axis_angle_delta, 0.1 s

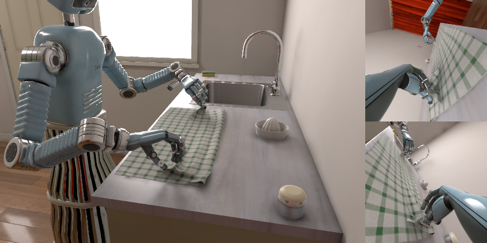R 505 -300 45, 42 0 -91, 58 77 27, 23, tips 16 68 127, 26 109 128, 7 107 128, -11 109 124, -28 113 108. L 504 273 51, 64 0 -77, -28 93 -23, 26, tips 16 -68 127, 26 -111 128, 7 -110 127, -11 -110 123, -28 -111 108. Camera 709 -1012 466, -21 91 -37, 98 22 0

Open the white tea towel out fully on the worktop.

right position: 0.0 -0.1 -0.1; gripper: 3.8; thumb: 0.0 -0.7 0.0; index: -0.1 0.8 -0.1; middle: 0.0 1.1 -0.1; ring: 0.0 0.9 -0.1; little: 0.1 0.8 -0.2
left position: 0.0 0.1 -0.1; gripper: 3.9; thumb: 0.0 0.6 0.0; index: -0.1 -0.6 0.0; middle: 0.0 -0.7 0.0; ring: 0.0 -0.8 -0.1; little: 0.1 -0.9 -0.2
